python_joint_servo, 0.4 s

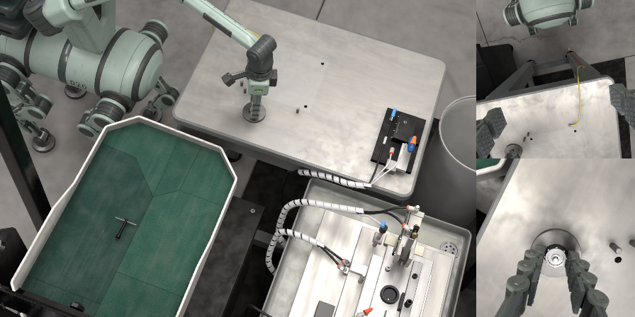R joints 125 -14 144 51 37 84 143, 697 -231 31, 0 0 -100, -34 94 0, 26. L joints 135 14 -81 77 -48 115 -104, 407 -10 269, 0 0 -100, 0 100 0, 116. Torso joints 204. Camera 956 -1271 1610, -13 48 -87, 94 35 5
right.servo_j([2.180, -0.243, 2.512, 0.889, 0.640, 1.465, 2.492])
right.gripper.move(0.026)
left.servo_j([2.353, 0.243, -1.418, 1.339, -0.842, 2.010, -1.814])
left.gripper.move(0.116)
torso.move(0.204)

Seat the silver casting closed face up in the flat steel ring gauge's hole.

right.servo_j([2.181, -0.245, 2.512, 0.894, 0.641, 1.462, 2.491])
right.gripper.move(0.043)
